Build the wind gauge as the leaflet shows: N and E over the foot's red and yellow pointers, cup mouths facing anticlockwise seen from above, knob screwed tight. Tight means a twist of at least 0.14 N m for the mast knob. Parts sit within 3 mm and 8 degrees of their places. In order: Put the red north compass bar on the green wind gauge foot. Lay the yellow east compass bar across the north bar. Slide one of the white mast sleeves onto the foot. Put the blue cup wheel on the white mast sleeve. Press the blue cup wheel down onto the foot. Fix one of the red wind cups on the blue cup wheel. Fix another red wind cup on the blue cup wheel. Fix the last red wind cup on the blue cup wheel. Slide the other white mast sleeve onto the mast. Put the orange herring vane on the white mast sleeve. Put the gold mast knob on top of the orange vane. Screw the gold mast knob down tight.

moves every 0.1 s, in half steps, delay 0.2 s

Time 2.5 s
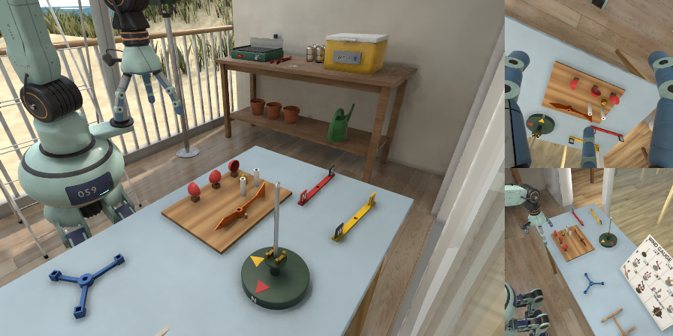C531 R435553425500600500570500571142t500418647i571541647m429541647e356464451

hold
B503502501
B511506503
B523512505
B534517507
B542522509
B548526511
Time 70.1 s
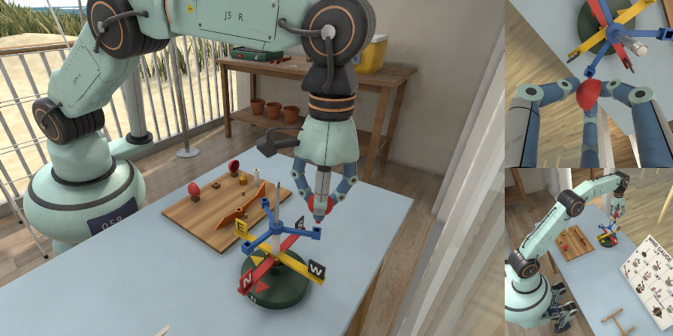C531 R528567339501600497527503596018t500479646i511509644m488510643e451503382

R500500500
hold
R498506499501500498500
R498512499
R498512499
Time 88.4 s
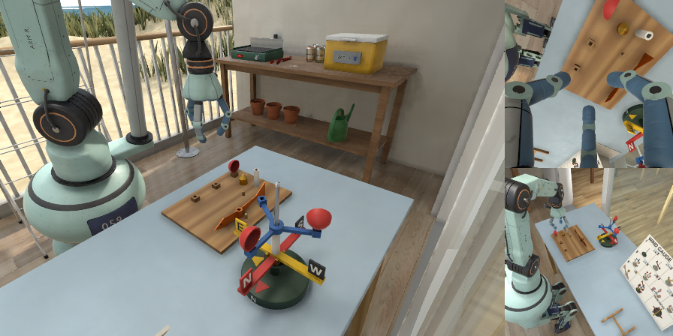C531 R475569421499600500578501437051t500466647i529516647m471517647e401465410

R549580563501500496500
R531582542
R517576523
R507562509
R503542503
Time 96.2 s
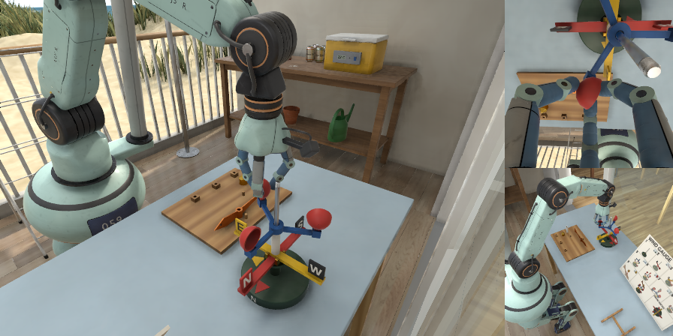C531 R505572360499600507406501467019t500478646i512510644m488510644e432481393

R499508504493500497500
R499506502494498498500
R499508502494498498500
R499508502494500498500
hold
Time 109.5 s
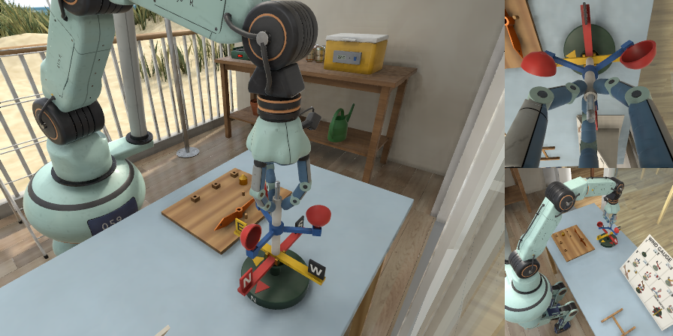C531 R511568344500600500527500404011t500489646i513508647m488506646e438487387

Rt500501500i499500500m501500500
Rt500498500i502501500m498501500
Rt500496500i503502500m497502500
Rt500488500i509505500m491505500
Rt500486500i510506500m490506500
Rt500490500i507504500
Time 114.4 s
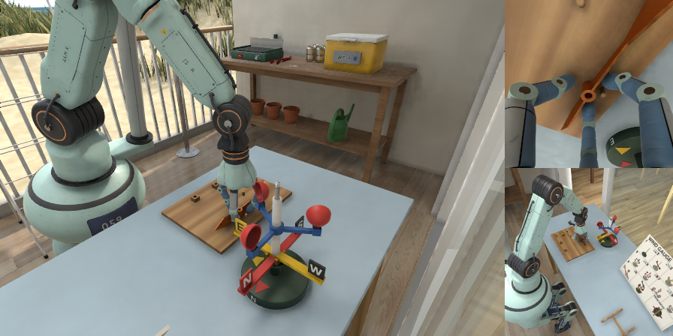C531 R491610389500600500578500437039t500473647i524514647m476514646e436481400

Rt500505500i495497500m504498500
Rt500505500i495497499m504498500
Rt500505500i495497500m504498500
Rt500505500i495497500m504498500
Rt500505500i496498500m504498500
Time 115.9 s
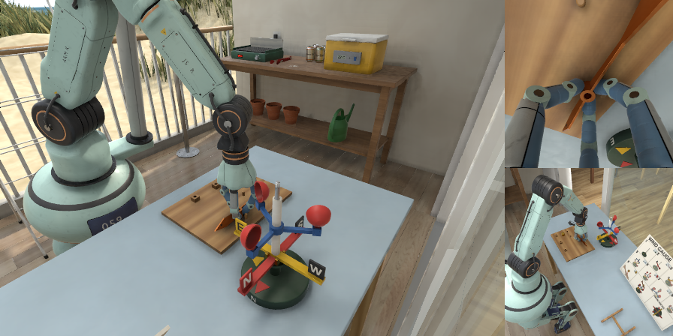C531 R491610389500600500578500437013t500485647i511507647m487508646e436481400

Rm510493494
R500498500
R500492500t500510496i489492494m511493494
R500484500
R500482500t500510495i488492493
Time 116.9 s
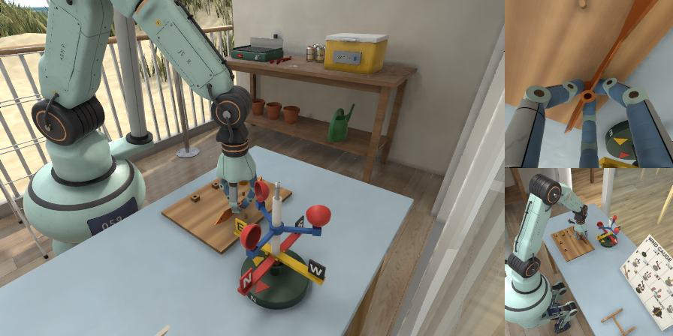C531 R491602389500600500578500437012t500485647i511506647m487508646e430477401

R493400457t500511495i487493493m511492493
R490404436t500512494i486492492m513491492
R492414420
R499420408
R512426406
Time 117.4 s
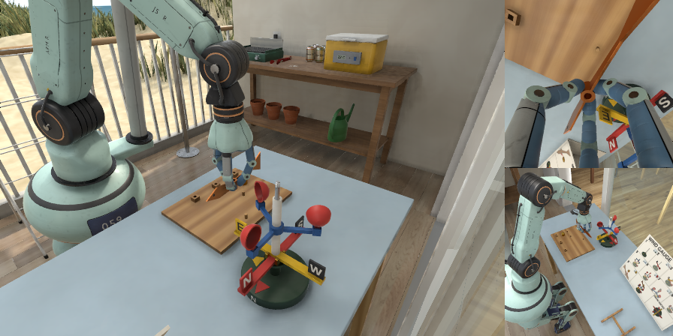C531 R489577377501600500578500437012t500485647i511506647m487508646e418471402

R525428411
R547428421
R563430434
R570440445
R569452453
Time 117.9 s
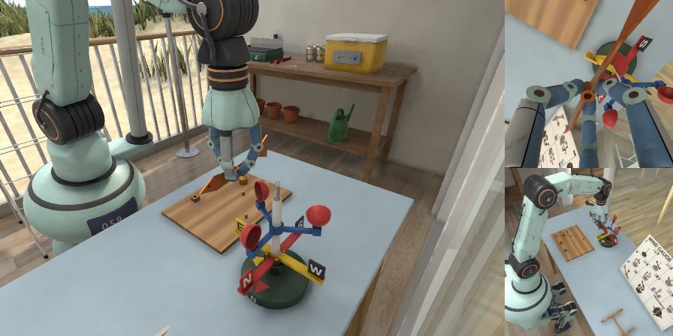C531 R496557354500600501578500437012t500485646i511506647m487508646e424476395

R556470466
R540488474
R522508487
R510520495
R502516501
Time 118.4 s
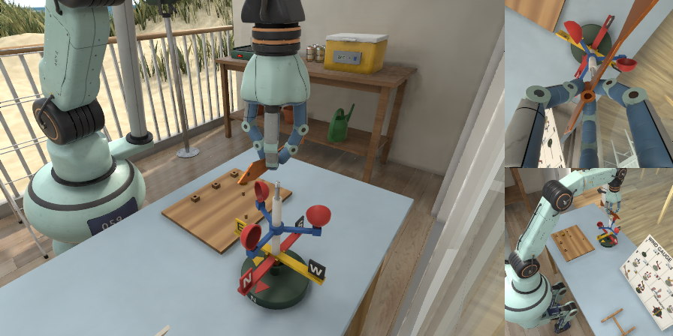C531 R511547344500600500578500437012t500486646i511506647m487508646e436486388

R500506500
hold
hold
hold
R501504503503504499500
R501510503505510498500
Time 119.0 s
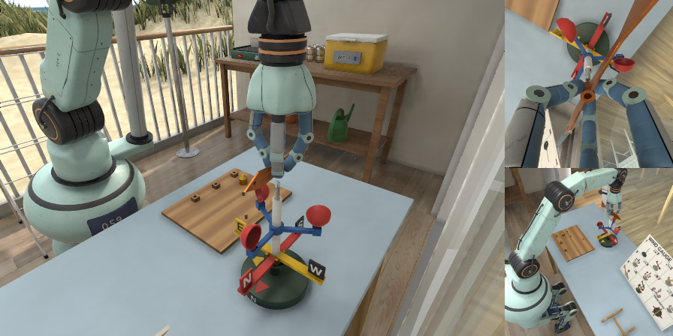C531 R511550343500600500578500437012t500486646i511506647m487508646e436486388

R500512500507512498500m512490492
R500510500505508498500
R500510500503504499500
R499510502
R502512501
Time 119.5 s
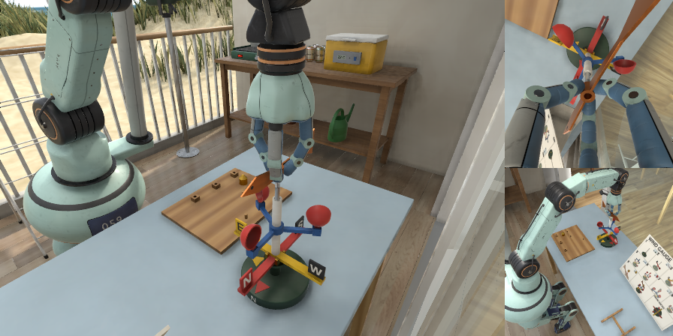C531 R511553344502600504573502431012t500485646i510506647m487507646e436486387

R502512501
R500512500
R500510500
R500510500
R500510500
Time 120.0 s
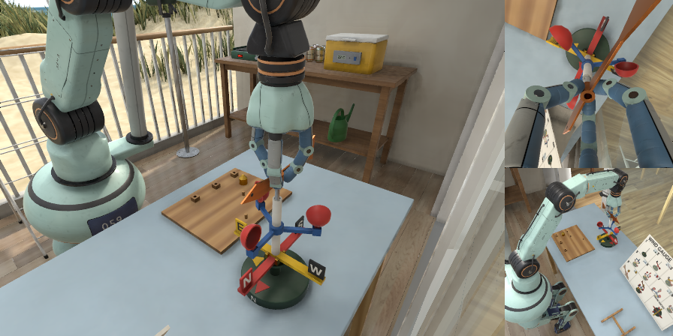C531 R512556344502600505573502431012t500485646i510506647m487507646e437487386

hold
hold
hold
R500510500
R499520502
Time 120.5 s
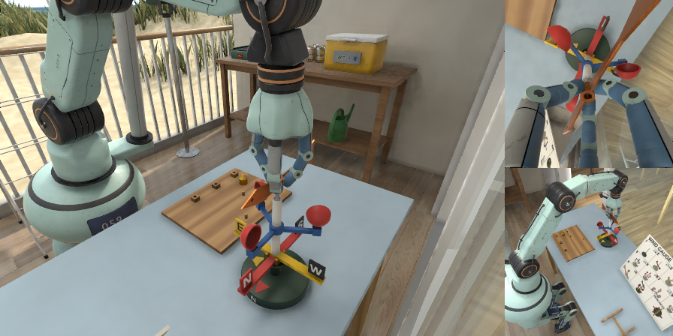C531 R512558344502600504573502431012t500485646i510506647m487507646e437487386

R499520502
R499516502
hold
hold
hold
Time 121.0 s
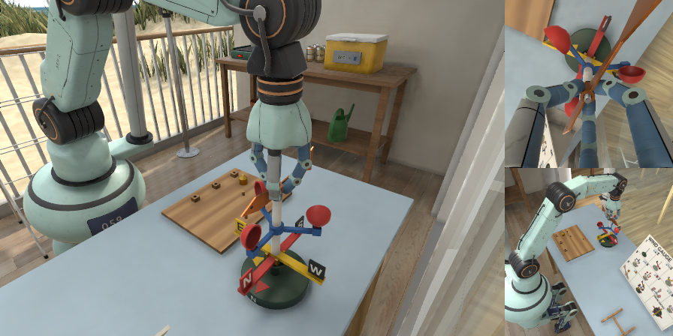C531 R511562344502600504573502431012t500486646i510506647m487507646e437487386

Rt500506498i493496497m507495497
Rt500499500i500499500m501500500
Rt500498500i502501500m498501500
Rt500496499i504502499m497502499
Rt500490499i511506499m491505499
Rt500489500i513507500m488506500
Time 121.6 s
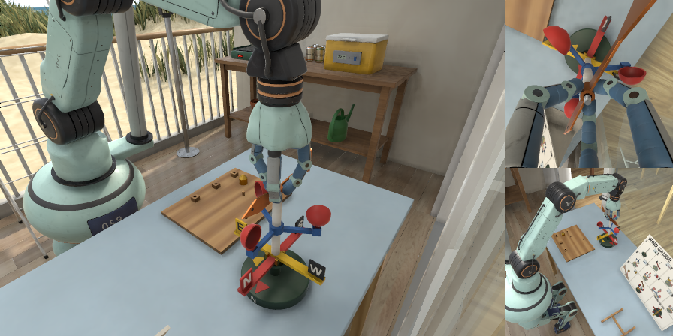C531 R511562344502600504573502431017t500483647i512508647m485509647e437487386

Ri509505500m492504500
Rt500497500m497501500
Rm501500500
hold
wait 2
R500494500
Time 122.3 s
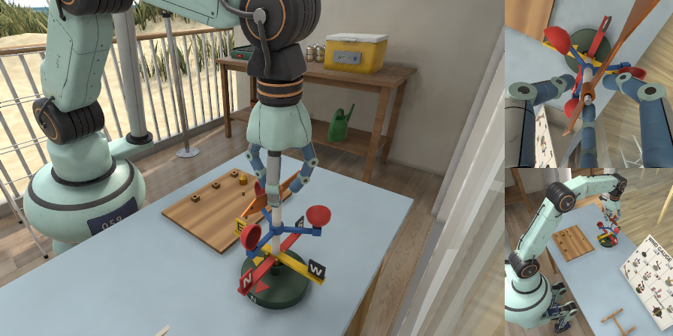C531 R511562344502600504573502431040t500472646i524514646m476514646e437487386

R500482500
R500470500
R499460504
R494456521500498500500
R489458547500494500500
R482466575499486502500
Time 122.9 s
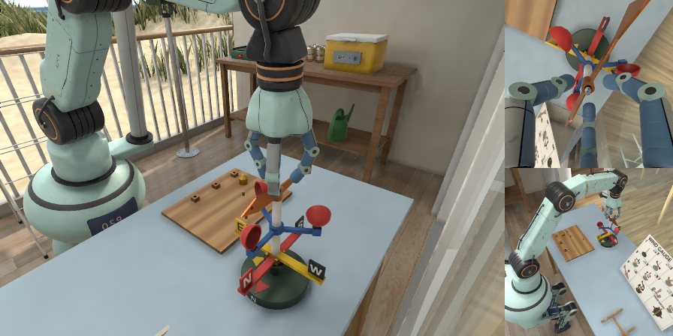C531 R511554345502600504573502431039t500472646i524514646m476514646e435485388

R475474600497476501500
R472488609498470499500
R471502611500464500500
R474516608500462500500
R477528607500462500500
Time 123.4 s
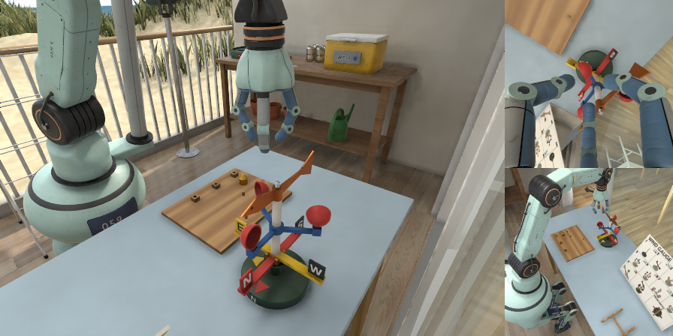C531 R505548369502600503585500447039t500472646i524514646m476514646e423473401

R478540603500462500500
R479550601500462500500
R480558599500462500500
R478566597499460502500
R479572588499460502500
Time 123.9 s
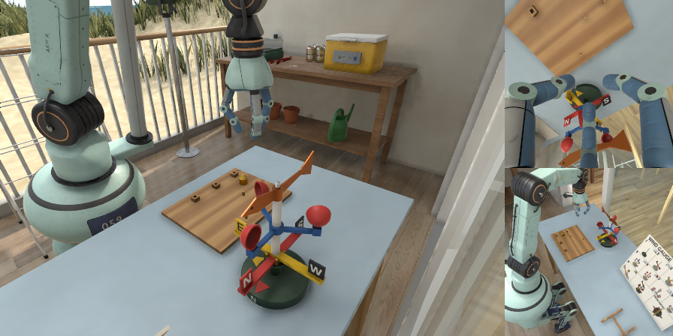C531 R499558398501600501598499481039t500472646i524514646m476514646e416469408

R482576581500462500500
R482584575500464500500
R486592565500468500500
R490592550500476500500
R491582529502486501500
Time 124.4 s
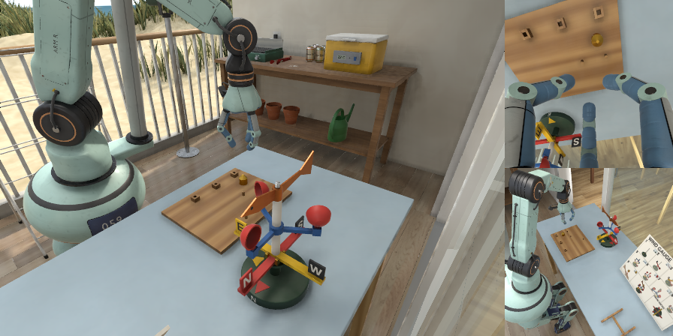C531 R494580421500600499598500518040t500472646i524514646m476514646e423471412

R493564512503494499500
R499548504
R500530500
hold
hold
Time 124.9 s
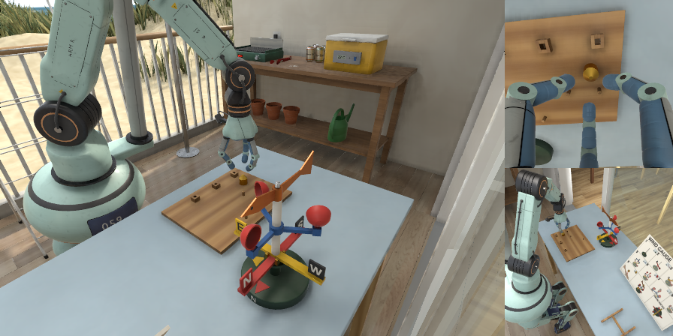C531 R492598426500600500596500527040t500472646i524514646m476514646e431476413

R500500500
hold
R502506501
R501518503
R501530503
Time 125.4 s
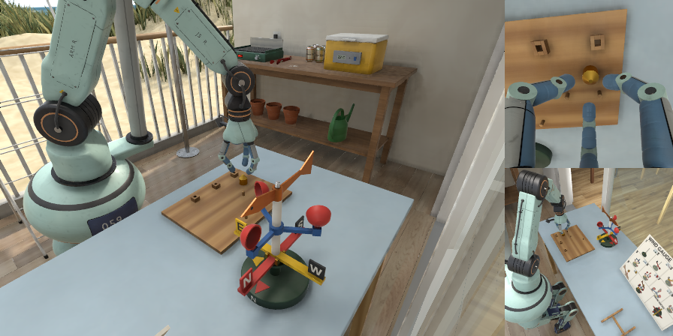C531 R492600426500600500596500527040t500472646i524514646m476514646e432476414

R501536503
R499536502
R500528500
R500518500
hold
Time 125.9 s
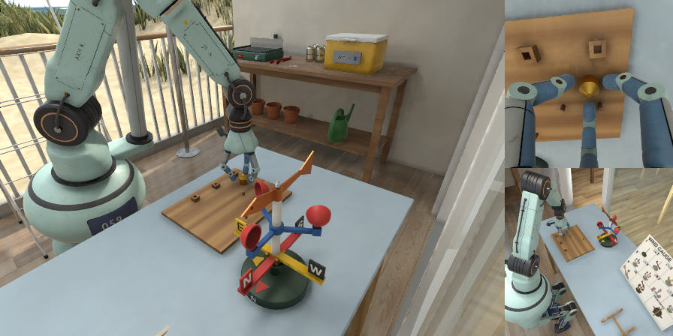C531 R493608427500600500596500527040t500472646i524514646m476514646e438479414

hold
hold
Rt500504500i496497500m503498500
hold
Rt500504500m503498500
Rt500504500i496498500m503498500
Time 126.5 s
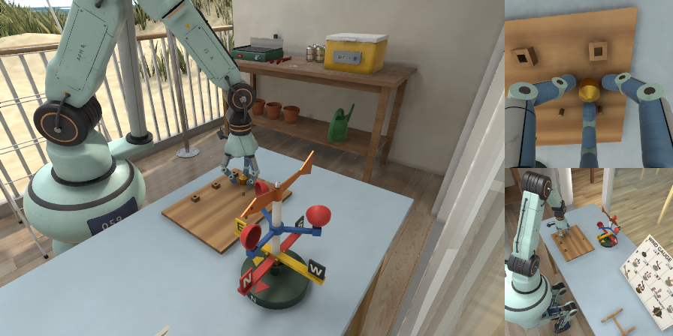C531 R493609427500600500596500527034t500475646i521512646m478513646e438480414

Rt500504500i496498500m503498500
Rt500504500i496498500m504498500
Rt500504500i496498500m504498500
Rt500504500i500499500m504498500
Rt500502499i496498498m503498498
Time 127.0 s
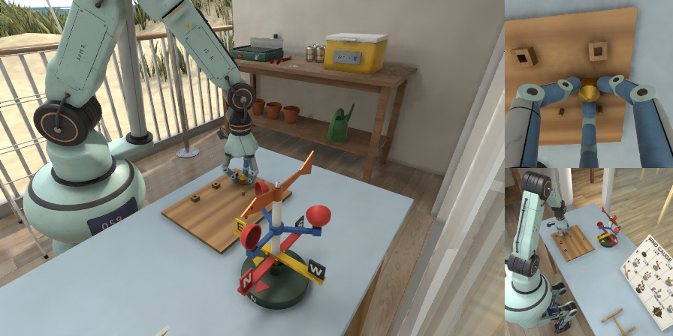C531 R493609427500600500596500527024t500481647i517510647m482510647e438480414

Rt500506497i490494495m509495495
Rt500510495i485491492m513492493
hold
hold
Rt500510495m513493493
hold
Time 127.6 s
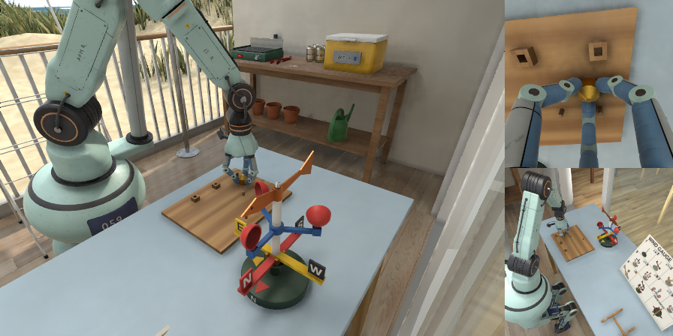C531 R493609427500600500596500527021t500482646i516509646m483509646e438480414

Ri486492492m514493493
Rt500511495i485492492
R500492500m514492493
R500480500
R501464498500498500500
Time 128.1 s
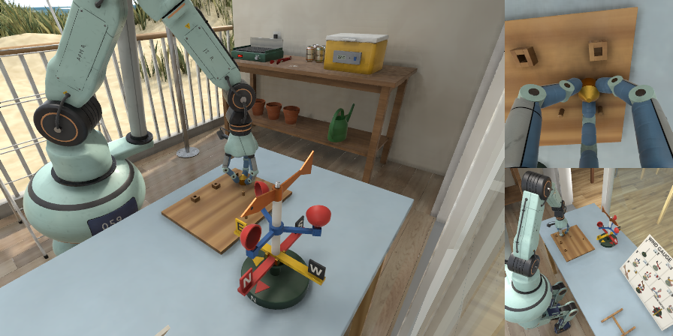C531 R493609427500600500596500527021t500482646i516509646m484509646e438480414

R503444493500494500500
R507428477500484500500
R510420457499468502500
R514418441499452502500
R517428434500440500500
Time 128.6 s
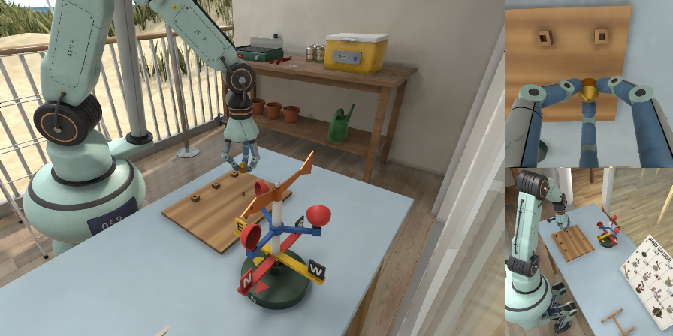C531 R494593422500600500592500540021t500482646i515509646m484509646e428474412

R518436430500434500500
R518440424499430502500
R518444419497430501500
R517446416498430499500
R517450415498430499500i485491492
